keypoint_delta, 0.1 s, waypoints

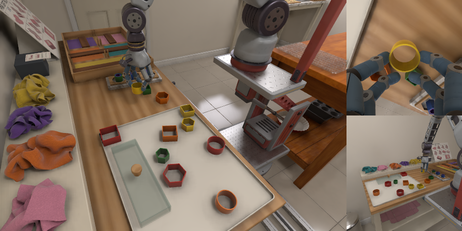R -121 422 663, 1 100 -1, -88 1 47, 41, tips 18 -28 146, 18 29 147, -18 14 143, -18 -15 143. Base. Camera 1359, 3 67 75, 100 -4 0

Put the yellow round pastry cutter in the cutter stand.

R447499576476501495521500507t500511497i500484496m500500500r500500500 B500500500
